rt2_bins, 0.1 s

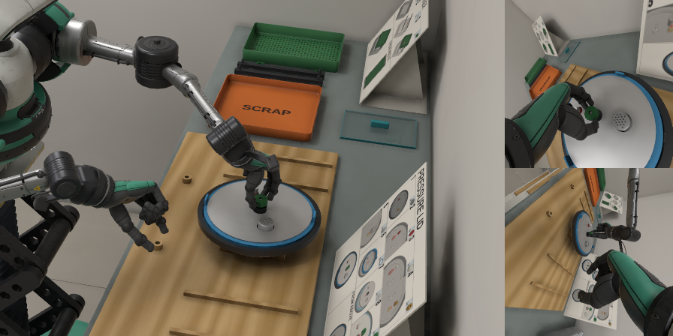R 460 -300 217, 63 -13 -76, 21 98 0, 24, tips 15 20 124, 15 74 126, 6 43 74, -10 40 66, -21 40 59. L 606 3 116, 0 0 -100, -49 -87 0, 33, tips 15 -23 124, 23 -71 125, 6 -71 125, -10 -42 61, -22 -40 55. Base. Camera 781 -1453 1149, -11 83 -55, 98 17 6

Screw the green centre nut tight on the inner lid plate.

0 128 128 128 128 128 128 191 128 128 128 128 128 128 128 128 128 128 128 128 128 128 128 128 128 128 127 128 138 164 128 128 128 128 128 128 128 128 128 128 128 129 128 128 128 128 128 128
